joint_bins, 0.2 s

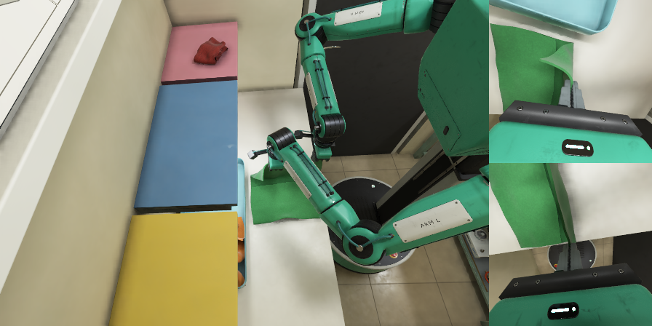R joints 69 24 -105 115 57 -80 96, 419 -42 152, 9 -2 -100, 2 -100 3, 3. L joints 46 12 -65 85 44 -85 64, 587 -32 146, 13 -17 -98, 4 -98 17, 3. Torso joints 828. Base. Camera 631 468 1027, 6 -50 -86, -100 2 -8

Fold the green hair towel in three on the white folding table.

124 145 128 134 122 141 123 5 136 112 116 110 123 121 135 0 127 128 128 128
